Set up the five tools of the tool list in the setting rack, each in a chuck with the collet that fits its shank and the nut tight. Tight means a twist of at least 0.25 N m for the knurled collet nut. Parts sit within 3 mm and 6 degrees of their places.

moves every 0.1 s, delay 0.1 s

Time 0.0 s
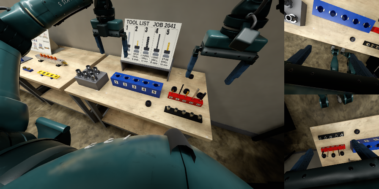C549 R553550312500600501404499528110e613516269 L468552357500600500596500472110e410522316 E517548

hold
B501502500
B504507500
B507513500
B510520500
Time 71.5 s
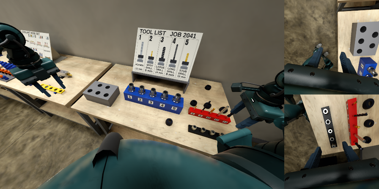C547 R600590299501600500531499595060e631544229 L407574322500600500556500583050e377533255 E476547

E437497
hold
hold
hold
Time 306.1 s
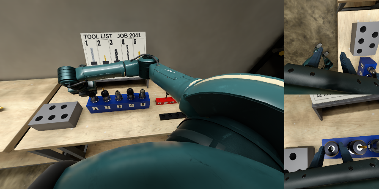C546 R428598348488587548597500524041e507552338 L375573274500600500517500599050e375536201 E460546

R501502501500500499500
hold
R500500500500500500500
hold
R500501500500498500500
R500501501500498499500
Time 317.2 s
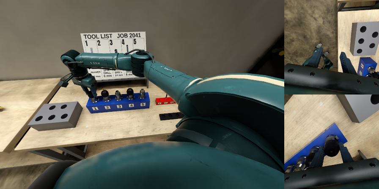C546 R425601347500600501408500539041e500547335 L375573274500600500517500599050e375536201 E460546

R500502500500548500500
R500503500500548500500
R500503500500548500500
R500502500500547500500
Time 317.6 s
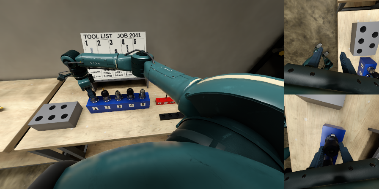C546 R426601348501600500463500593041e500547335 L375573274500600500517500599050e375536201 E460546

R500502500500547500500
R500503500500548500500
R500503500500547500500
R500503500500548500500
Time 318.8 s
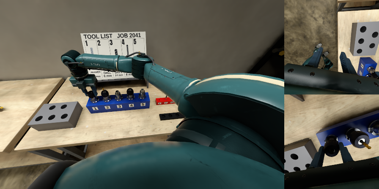C546 R428601346500600499599500485041e500550335 L375573274500600500517500599050e375536201 E460546

R500503500500548500500
R500503500500548499500
R500502500500546500500
R500503500500539500500
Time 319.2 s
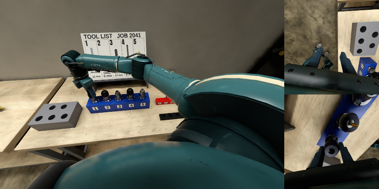C546 R427601345500600499565500424041e500551335 L375573274500600500517500599050e375536201 E460546

R500503500500530500500
R500503500500518500500
hold
hold
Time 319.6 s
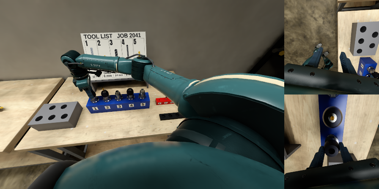C546 R427601345500600500534500406041e500551335 L375573274500600500517500599050e375536201 E460546

R500500500
hold
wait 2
R500500500500500500514
R500500500500500500508
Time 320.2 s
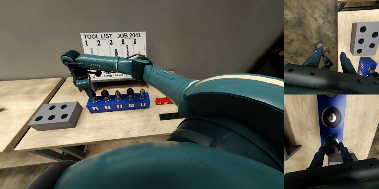C546 R427601345500600500533500406045e500551335 L375573274500600500517500599050e375536201 E460546

hold
hold
hold
R500501500500492500500
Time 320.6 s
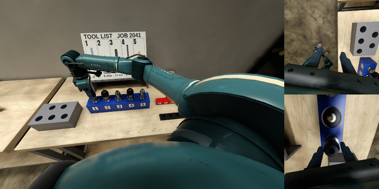C546 R427601345500600500533500406049e500551335 L375573274500600500517500599050e375536201 E460546

R500502500500482500500
R500502500500469500500
R500500501500457500500
R500500501500450500500
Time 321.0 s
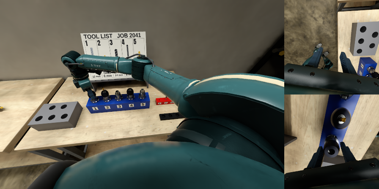C546 R427602345500600499570500429049e500551335 L375573274500600500517500599050e375536201 E460546

R500500500500448500500
R500500500500448500500
R500499500500448500500
R500500500500449500500
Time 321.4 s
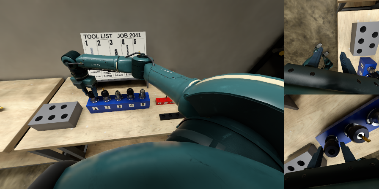C546 R428602347500600499600500499049e500549335 L375573274500600500517500599050e375536201 E460546

R500501499500449500500
R500500500500449500500
R500500500500448500500
R500500500500448500500
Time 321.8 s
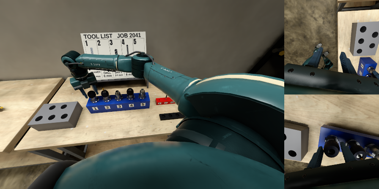C546 R427602348501600500573499568049e500548335 L375573274500600500517500599050e375536201 E460546

R500500500500448500500
R500500500500449500500
R500500500500449500500
R500500500500448500500
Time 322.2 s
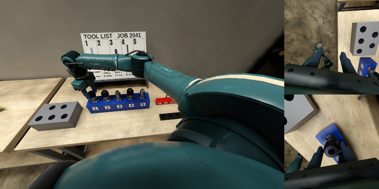C546 R426602348501600501505499600049e500547335 L375573274500600500517500599050e375536201 E460546

R500500500500448500500
R500500500500448500500
R500500500500449500500
R500500500500448500500
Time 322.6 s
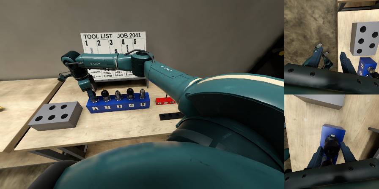C546 R425602347500600501433499575049e501547335 L375573274500600500517500599050e375536201 E460546

R500500500499448500500
R500500500499449500500
R500500500500449500500
R500500499500448500500
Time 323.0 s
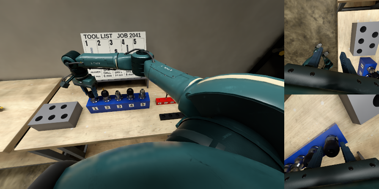C546 R425602346500600500400500507049e501546336 L375573274500600500517500599050e375536201 E460546

R500500500500448500500
R500500500500449500500
R500500500500449500500
R500500500500456500500
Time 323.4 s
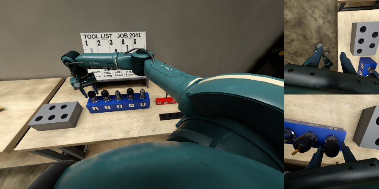C546 R425602345499600500423499436049e501545336 L375573274500600500517500599050e375536201 E460546

R500500500500466500500
R500500500500480500500
hold
R500500500500499500500
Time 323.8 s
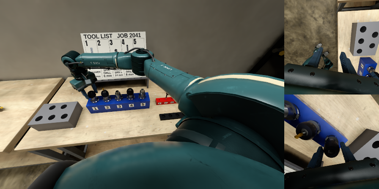C546 R426602345499600500448499414049e501545336 L375573274500600500517500599050e375536201 E460546

R500500500500500500495
hold
R500500500500500500495
hold
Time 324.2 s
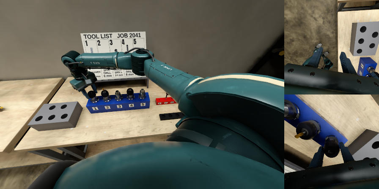C546 R426602345499600500449499414041e501545336 L375573274500600500517500599050e375536201 E460546

R500500500500500500495
hold
R500500500500500500495
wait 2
R500500500500511500500
R500500500500523500500
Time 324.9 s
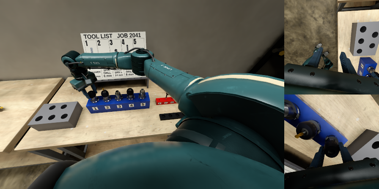C546 R426602345499600500447499415040e501545336 L375573274500600500517500599050e375536201 E460546

R500500500500536500500
R500500500500544500500
R500500501500537500500
R500500501500524500500
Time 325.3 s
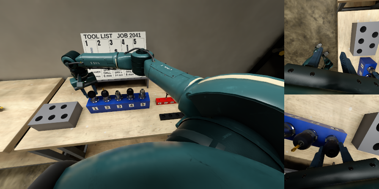C546 R425602345499600500411499455040e501545336 L375573274500600500517500599050e375536201 E460546

R500500500500518500500
R500500500500517500500
R500500500500517500500
R500500500500517500500
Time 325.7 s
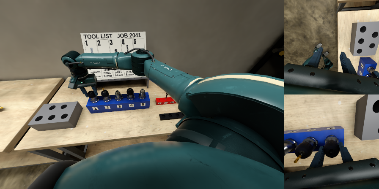C546 R425602346499600500402499481040e501546336 L375573274500600500517500599050e375536201 E460546

R500500500500517500500
R500500500500517500500
R500500500500517500500
R500500500500517500500
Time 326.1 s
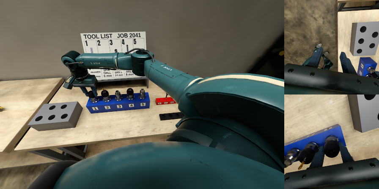C546 R425602346499600500400499507040e501546336 L375573274500600500517500599050e375536201 E460546

R501500500500517500500
R501500500500519500500
R501500501500531499500
R501500501500544499500
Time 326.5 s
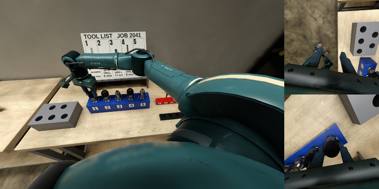C546 R425602347499600501405499530040e501546336 L375573274500600500517500599050e375536201 E460546

R501500500500551500500
R501500500500552500500
R501500500500552499500
R501500500500552499500
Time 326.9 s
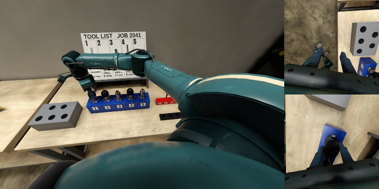C546 R425602348500600501455499590040e501546335 L375573274500600500517500599050e375536201 E460546

R501500500500552500500
R501500500500552500500e500506499
R501500500500552499500
R501500500500551499500
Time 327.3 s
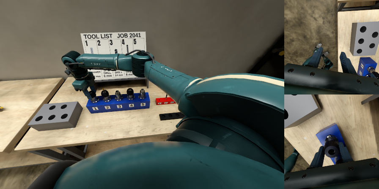C546 R427602348500600500531499595040e501548335 L375573274500600500517500599050e375535201 E460546

R501500500500551500500
R501500500500552500500
R500500499500552500500
R500500499500552500500
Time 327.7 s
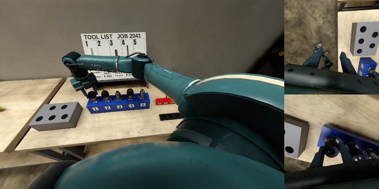C546 R427603347501600500584500555040e501550335 L375574274500600500517500599050e375536201 E460546

R500500499500551500500
R500501499500551500500
R500501499500552500500
R500501499500552500500
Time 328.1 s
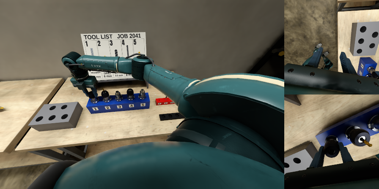C546 R428603346500600500596500472040e500551335 L375574274500600500517500599050e375536201 E460546

R500500500500551500500
R500500500500550500500
R500500500500542500500
R500500499500530500500
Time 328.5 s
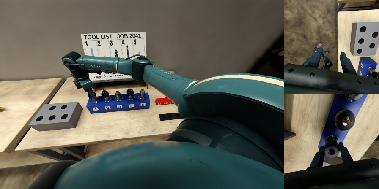C546 R427603345500600499552499415040e500552334 L375574274500600500517500599050e375536201 E460546

R500500499500516500500
hold
hold
R500500500500500500514
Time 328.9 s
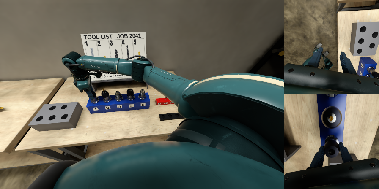C546 R427603345500600499533500406040e500552334 L375574274500600500517500599050e375536201 E460546

R500500500500500500508
hold
R500500500
R500500500500498500500
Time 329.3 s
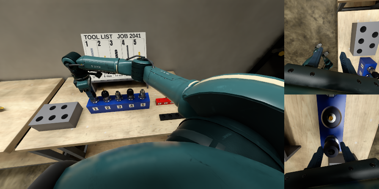C546 R427603345500600499533500406048e500552334 L375574274500600500517500599050e375536201 E460546

R500500500500489500500
R500500501500478500500
R500500501500464500500
R500500500500454500500
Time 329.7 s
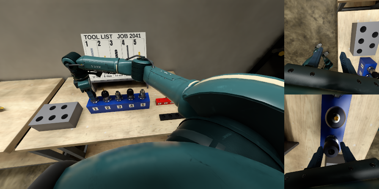C546 R427603345500600499554500416048e500552334 L375574274500600500517500599050e375536201 E460546

R500500500500450500500
R500500500500448500500
R500500500500448500500
R500499500500448500500
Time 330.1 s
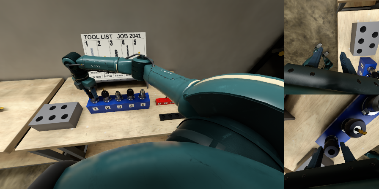C546 R428603346501600500597499475048e500550335 L375574274500600500517500599050e375536201 E460546

R500499500500448500500
R500500500500449500500
R500500500500448500500
R500500500500448500500
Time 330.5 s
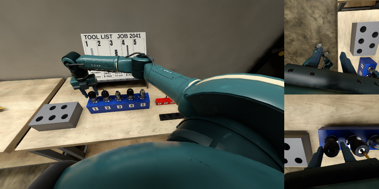C546 R428603347501600500587499550048e501549335 L375574274500600500517500599050e375536201 E460546

R500500500500448500500
R500500500500449500500
R500500500500449500500
R500500499500449500500
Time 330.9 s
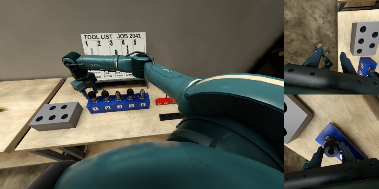C546 R427603348501600501528499596048e501548335 L375574274500600500517500599050e375536201 E460546

R499500499499448500500
R500500500499448500500
R500500500500448500500
R501500500500448500500
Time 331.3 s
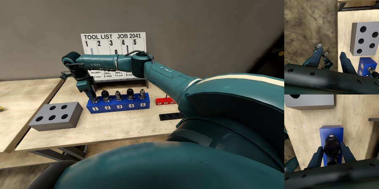C546 R425603348500600500461500592048e501548335 L375574274500600500517500599050e375536201 E460546

R500500500500449500500
R500500500500449500500
R500500500500449500500
R500500500500448500500
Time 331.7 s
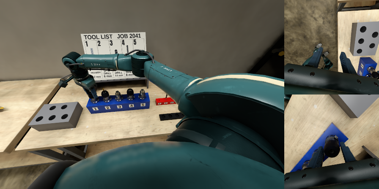C546 R425603346500600501405500530048e501547335 L375574274500600500517500599050e375536201 E460546

R500500500500448500500
R499500500500448500500
R499500500500449500500
R500500500500450500500
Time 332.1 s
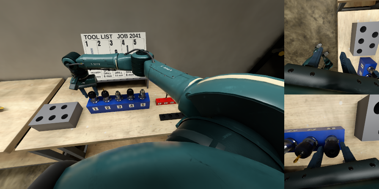C546 R425603345499600500411500455048e500546335 L375574274500600500517500599050e375536201 E460546

R501500500500459500500
R500500500500471500500
R500501500500484500500
hold
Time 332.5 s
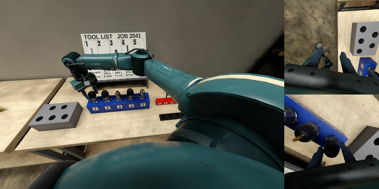C546 R426603345499600500447500415048e501546336 L375574274500600500517500599050e375536201 E460546

hold
R500500500500500500495
hold
R500500500500501500495
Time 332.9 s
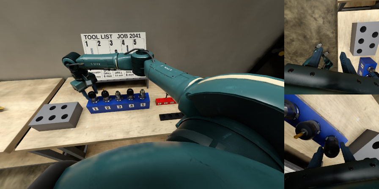C546 R426603345499600500449500414043e501546336 L375574274500600500517500599050e375536201 E460546

hold
R500500500500500500495
hold
R500500500500500500495
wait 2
R500500500500511500500
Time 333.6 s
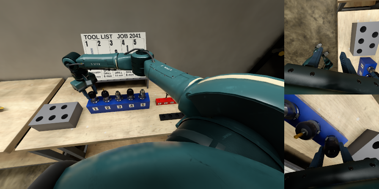C546 R426603345499600500448500414041e501546336 L375574274500600500517500599050e375536201 E460546

R500500500500523500500
R500499500500536500500
R500499500500546500500
R500499500500551500500
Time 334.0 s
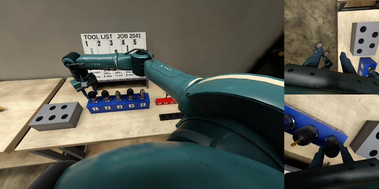C546 R425603345499600500419500442041e501546335 L375574274500600500517500599050e375536201 E460546

R500499500500552500500
R500499500500552500500
R500499500500551500500
R500499500500552500500
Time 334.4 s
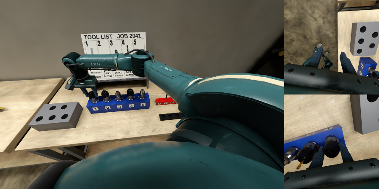C546 R425603346500600501401500514041e501546335 L375574274500600500517500599050e375536201 E460546

R500499500500552500500e500505500
R500499500500551500500
R501499500500552500500
R501499500500552500500
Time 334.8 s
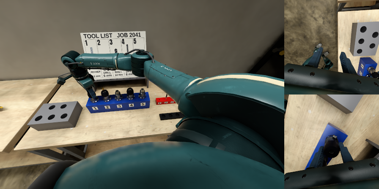C546 R423602349500600501439500579041e499547337 L373573276500600500517500599050e374536203 E460546

R501499500500551500500
R501499499500551500500
R500499499500552500500
R500500499500552499500
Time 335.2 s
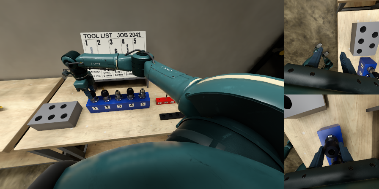C546 R424602350500600501512499599041e499548337 L373573276500600500517500599050e374536203 E460546

R500500499500552499500
R501499499500552500500
R501499499500552500500
R501499500500552500500
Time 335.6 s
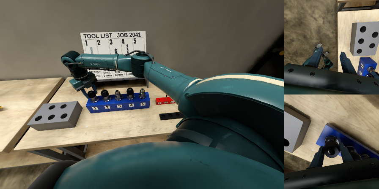C546 R425602349501600500578499563041e499548337 L373573276500600500517500599050e374536203 E460546

R500499500500551500500
R500499500500551500500
R500500499500551500500
R500500499500552500500
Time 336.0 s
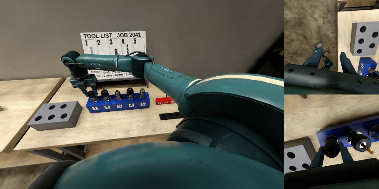C546 R426603349500600500600500501041e499549337 L373573276500600500517500599050e374536203 E460546

R500500499500552500500
R500500499500552500500
R499500499500550500500
R499500499500541500500
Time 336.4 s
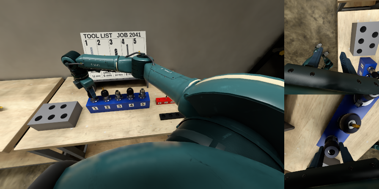C546 R426603347500600500565500424041e499550337 L373573276500600500517500599050e374536203 E460546

R500500499500530500500
R500500499499516500500
hold
hold
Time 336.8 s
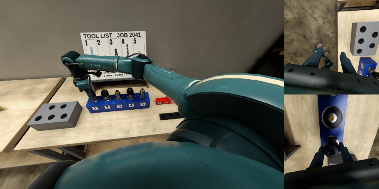C546 R425603347500600500534500406041e498551337 L373573276500600500517500599050e374536203 E460546

R500500499500500500515
R500500499500500500507
R500500500
hold
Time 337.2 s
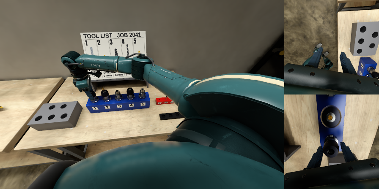C546 R425603346500600500533500406049e498551337 L373573276500600500517500599050e374536203 E460546

R500500501500498500500
R500500500500489500500
R500500500500478500500
R500500500500464500500
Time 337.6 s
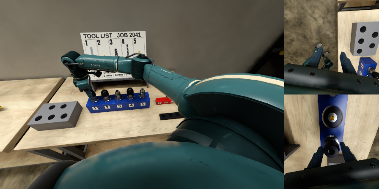C546 R425603347500600500539500408048e498551337 L373573276500600500517500599050e374536203 E460546

R501500501500454500500
R501500501500449500500
R500500500500448500500
R499499500500448500500
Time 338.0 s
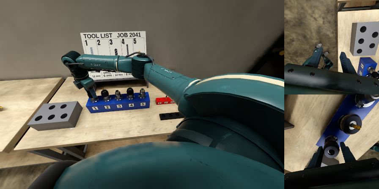C546 R426603348500600499591500458048e499549337 L373573276500600500517500599050e374536203 E460546

R499499500500449500500
R500500500500449500500
R500500500500448500500
R500500500500448500500
